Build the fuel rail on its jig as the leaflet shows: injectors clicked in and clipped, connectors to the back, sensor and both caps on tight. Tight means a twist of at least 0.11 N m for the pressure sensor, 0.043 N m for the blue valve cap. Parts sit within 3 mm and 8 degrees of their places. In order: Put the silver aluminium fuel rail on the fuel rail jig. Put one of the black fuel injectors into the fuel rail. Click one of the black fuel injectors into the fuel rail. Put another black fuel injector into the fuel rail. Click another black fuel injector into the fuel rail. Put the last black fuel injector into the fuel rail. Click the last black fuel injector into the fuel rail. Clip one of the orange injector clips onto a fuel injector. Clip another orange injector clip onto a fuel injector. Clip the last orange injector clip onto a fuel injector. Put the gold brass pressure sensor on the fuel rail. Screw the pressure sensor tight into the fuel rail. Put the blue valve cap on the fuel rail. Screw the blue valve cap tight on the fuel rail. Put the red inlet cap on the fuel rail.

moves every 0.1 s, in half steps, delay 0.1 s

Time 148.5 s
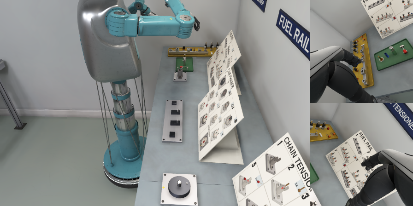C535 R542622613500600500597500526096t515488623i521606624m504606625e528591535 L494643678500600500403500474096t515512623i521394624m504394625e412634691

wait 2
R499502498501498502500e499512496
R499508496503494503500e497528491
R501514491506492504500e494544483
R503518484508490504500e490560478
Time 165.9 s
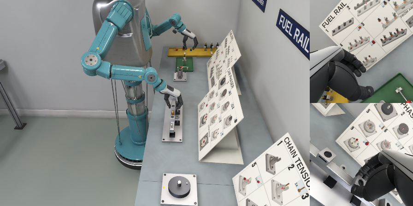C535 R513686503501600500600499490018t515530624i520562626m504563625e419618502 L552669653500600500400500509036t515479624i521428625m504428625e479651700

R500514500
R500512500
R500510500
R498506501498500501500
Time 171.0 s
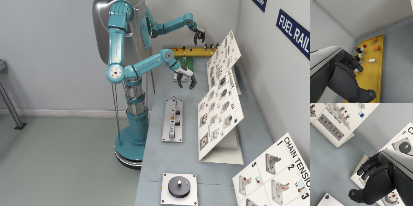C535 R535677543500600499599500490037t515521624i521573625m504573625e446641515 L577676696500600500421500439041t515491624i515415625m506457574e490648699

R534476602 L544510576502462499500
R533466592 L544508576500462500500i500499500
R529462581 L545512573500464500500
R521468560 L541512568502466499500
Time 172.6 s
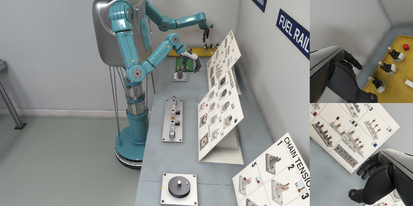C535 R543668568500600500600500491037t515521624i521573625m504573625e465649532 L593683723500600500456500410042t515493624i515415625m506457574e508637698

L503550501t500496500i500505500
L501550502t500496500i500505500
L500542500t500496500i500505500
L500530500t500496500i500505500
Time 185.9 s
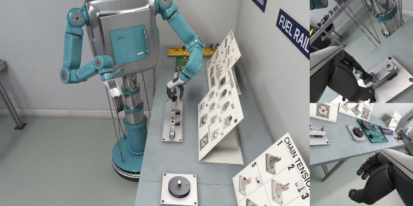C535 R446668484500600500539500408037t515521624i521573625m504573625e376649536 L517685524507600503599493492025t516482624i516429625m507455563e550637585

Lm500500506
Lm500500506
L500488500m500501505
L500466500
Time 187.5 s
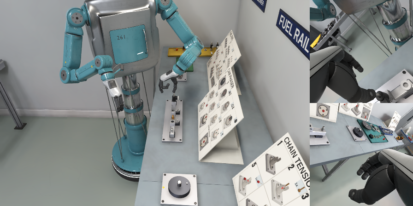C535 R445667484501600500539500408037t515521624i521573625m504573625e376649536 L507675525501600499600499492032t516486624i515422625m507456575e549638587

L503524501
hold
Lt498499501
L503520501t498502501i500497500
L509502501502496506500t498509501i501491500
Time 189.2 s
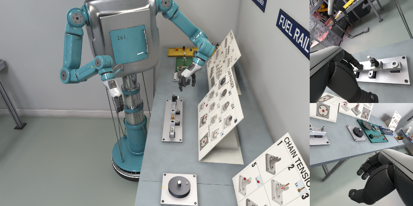C535 R446668484501600500539500408037t515521624i521573625m504573625e376649536 L537672528499600500580500560045t515495625i515413626m507456575e559633610

L555500506499460498500
L549500512500460500500
L540500522500460500500
L527500535500460500500
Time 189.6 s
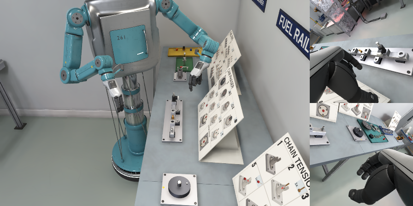C535 R446668484501600500539500408037t515521624i521573625m504573625e376649536 L547672531500600500560500580045t515495625i515413626m507456575e559632619

L516500545500460500500
L509500554499460498500
L506502557500460500500
L506502557500460500500e462498573
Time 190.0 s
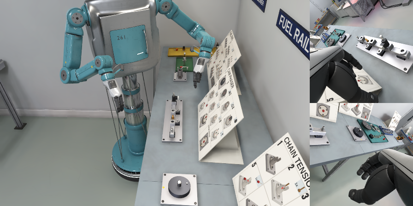C535 R446668484501600500539500408037t515521624i521573625m504573625e376649536 L550672541500600500534501594045t515495625i515413626m507456575e556630634

L505500556500460500500e452504568
L506500557500460500500
L506502557502460499500
L507502557502460499500
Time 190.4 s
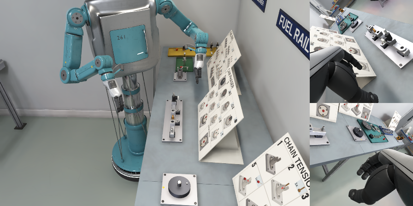C535 R446668484501600500539500408037t515521624i521573625m504573625e376649536 L551672553500600499505501600045t515495625i515413626m507456575e545630648

L511500554502460499500
L516500550500460500500
L524502544500460500500
L529502539500464500500
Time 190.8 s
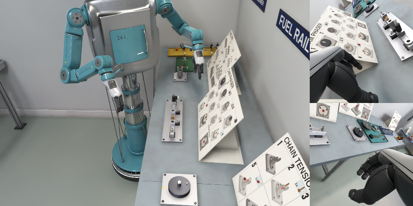C535 R445668484501600500539500408037t515521624i521573625m504573625e376649536 L554672564500600499476501597045t515495625i515413626m507456575e532631657

L530500530502470499500
L522500520502480499500
L512502511502488499500
L506500504
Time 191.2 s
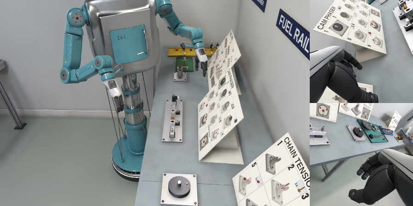C535 R445668484500600500539500408037t515521624i521573625m504573625e376649536 L558672568500600500461500592045t515495625i515413626m507456575e527632659

L503500501
hold
hold
B499501503
B496503513
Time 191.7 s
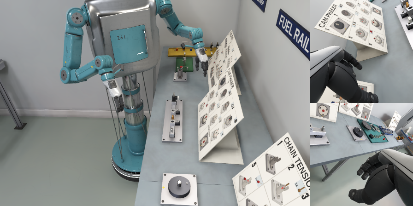C535 R446668484501600500539500408037t515521624i521573625m504573625e376649536 L559672569500600500460500592045t515495625i515413626m507456575e527632659

B492507527
B488510541
B484513552
B481515561
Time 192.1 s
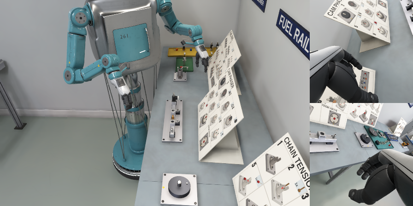C535 R460668491500600500549500413037t515521624i521573625m504573625e385649534 L563672588500600500450500586045t515495625i515413626m507456575e520632674

B479517568
B478517572
B477517573
B478517570
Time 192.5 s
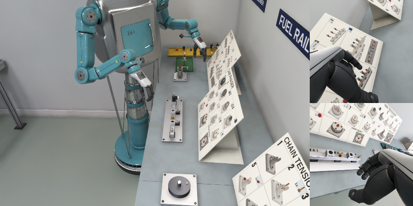C535 R481668505500600500565500424037t515521624i521573625m504573625e397649534 L564672621500600500434500576045t515495625i515413626m507456575e508632694

B480516565
B483513557
B486511547
B490508535
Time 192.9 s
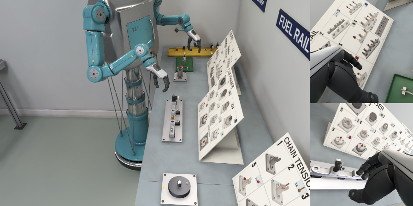C535 R501667526500600500579500439037t515521624i521573625m504573625e415649537 L558672655500600500420500560045t515495625i515413626m507456575e486632718

B494505522
hold
hold
hold
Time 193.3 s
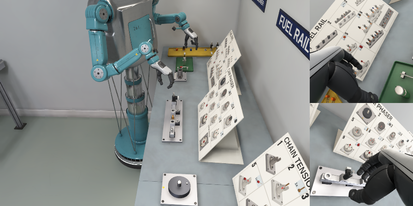C535 R504668530500600500581500442037t515521624i521573625m504573625e418649538 L556672661500600500418500557045t515495625i515413626m507456575e481632721

hold
hold
L529500487500486500500
L557498475500472500500
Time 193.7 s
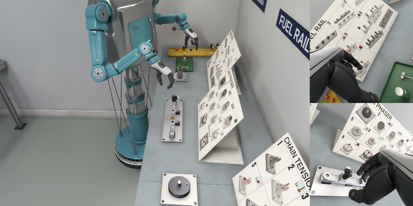C535 R504667530500600500581500442037t515521624i521573625m504573625e418649538 L558672660500600500416500555045t515495625i515413626m507456575e483634720

L565498481500464500500
L557498499500462500500
L540500528500462500500
L526500555500462500500
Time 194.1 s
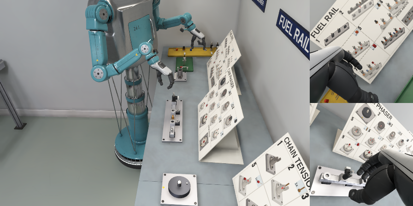C535 R504668530500600500581500442037t515521624i521573625m504573625e418649538 L570672660499600500405499530045t515495625i515413626m507456575e491642711

L515500573500462500500
L510500581502462499500
L507500587502462499500
L509500586502460499500
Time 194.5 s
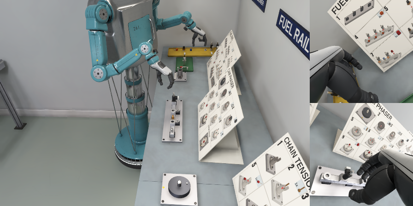C535 R504668530500600500581500442037t515521624i521573625m504573625e418649538 L572672677500600500400500503045t515495625i515413626m507456575e486642711

L509500586502460499500
L509500586500462500500
L507500587500462500500
L507500587502462499500
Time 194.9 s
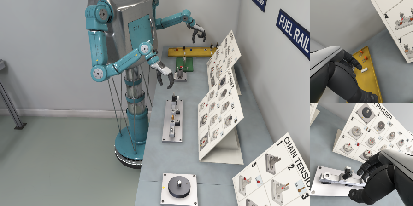C535 R504668530500600500581500442037t515521624i521573625m504573625e418649538 L574672695499600499403499475045t515495625i515413626m507456575e483642710

L509500586502462499500
L509500586502462499500
L509500586500462500500
L509500584500462500500
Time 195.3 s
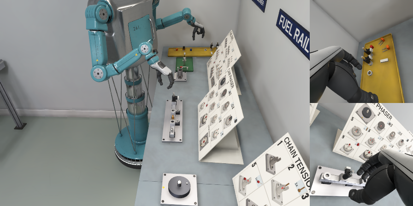C535 R504668530500600500581500442037t515521624i521573625m504573625e418649538 L576672713500600499414499450045t515495625i515413626m507456575e485643709

L514500580502460499500
L520500569502460499500
L538500546502462499500e559500498
L555500523503462501500
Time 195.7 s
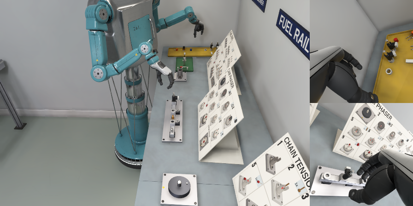C535 R504668530500600500581500442037t515521624i521573625m504573625e418649538 L580672727500600499431499427045t515495625i515413626m507456575e493643708

L570500501503462501500
L580500486500462500500
L584502481500462500500
L584506481502462499500
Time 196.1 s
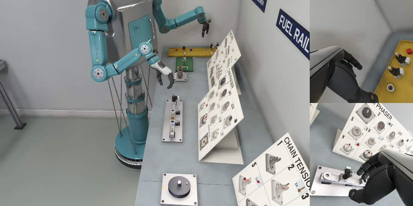C535 R504668530500600500581500442037t515521624i521573625m504573625e418649538 L596672726499600499454499411045t515495625i515413626m507456575e514642703

L581516482502462499500
L576524481500462500500
L568528482499466498500
L557530486501472497500
